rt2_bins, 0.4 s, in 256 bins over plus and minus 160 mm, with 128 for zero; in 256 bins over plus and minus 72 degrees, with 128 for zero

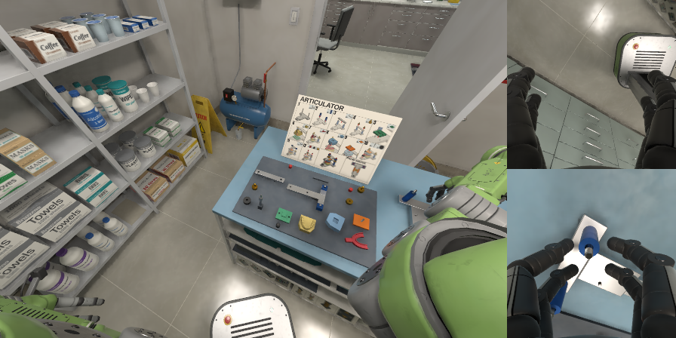R 324 -776 62, 0 -3 -100, -100 9 0, 38, tips 18 -28 146, 18 26 147, -18 25 147, -18 -25 147. L 202 461 87, 0 0 -100, 0 -100 0, 126, tips 18 74 147, 18 -74 147, -18 -74 147, -18 74 147. Base. Head -10 50. Camera 107 -16 697, 63 -11 -77, -17 -98 0

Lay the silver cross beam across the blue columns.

0 128 128 145 128 128 128 183 128 128 128 128 128 128 128 129 128 128 128 128 128 128 128 128 128 128 0 128 128 128 128 128 128 128 128 128 128 128 128 128 128 128 128 128
